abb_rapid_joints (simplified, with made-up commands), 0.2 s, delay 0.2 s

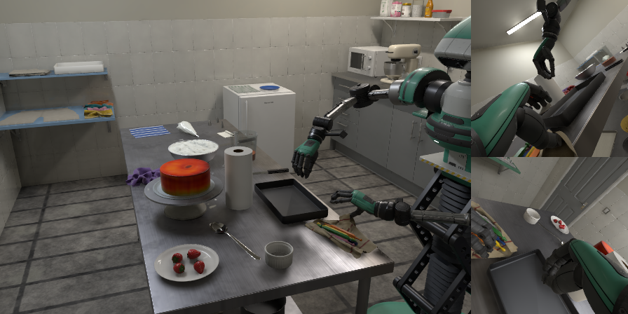R joints 43 76 -57 112 72 -32 3, 491 -256 988, 17 11 -98, 83 52 20, 3, tips 15 38 124, 21 56 125, 4 56 125, -13 56 122, -28 58 109. L joints 3 13 -41 93 117 -12 -108, 415 -124 895, 48 -62 -62, -37 49 -79, 61, tips 15 -9 124, 21 -85 126, 4 -84 126, -12 -85 121, -27 -84 111. Torso joints 355. Base. Camera 1228 1047 1594, -31 -89 -34, -94 33 -1
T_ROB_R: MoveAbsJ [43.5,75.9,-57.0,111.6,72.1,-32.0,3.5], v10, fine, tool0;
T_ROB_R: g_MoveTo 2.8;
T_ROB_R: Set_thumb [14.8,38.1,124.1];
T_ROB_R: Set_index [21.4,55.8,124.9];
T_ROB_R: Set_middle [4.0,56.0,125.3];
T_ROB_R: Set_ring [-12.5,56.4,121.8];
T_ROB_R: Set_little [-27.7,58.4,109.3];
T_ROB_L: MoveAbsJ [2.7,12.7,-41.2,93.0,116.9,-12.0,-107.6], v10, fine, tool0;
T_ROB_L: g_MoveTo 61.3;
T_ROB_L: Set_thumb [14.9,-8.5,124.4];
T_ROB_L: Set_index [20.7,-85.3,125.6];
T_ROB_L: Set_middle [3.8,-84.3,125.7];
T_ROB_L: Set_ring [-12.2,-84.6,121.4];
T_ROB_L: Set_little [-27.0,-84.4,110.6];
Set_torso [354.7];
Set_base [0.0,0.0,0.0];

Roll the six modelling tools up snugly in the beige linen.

T_ROB_R: Set_thumb [15.0,38.8,124.2];
T_ROB_R: Set_index [21.4,55.9,124.9];
T_ROB_R: Set_middle [4.0,56.0,125.2];
T_ROB_R: Set_ring [-12.5,56.0,121.8];
T_ROB_R: Set_little [-27.6,58.6,109.3];
T_ROB_L: g_MoveTo 28.0;
T_ROB_L: Set_thumb [15.0,-24.3,124.4];
T_ROB_L: Set_index [20.7,-66.5,125.7];
T_ROB_L: Set_middle [3.8,-63.7,125.8];
T_ROB_L: Set_ring [-12.2,-65.3,121.4];
T_ROB_L: Set_little [-27.3,-67.8,109.5];
Set_base [0.1,0.0,0.0];
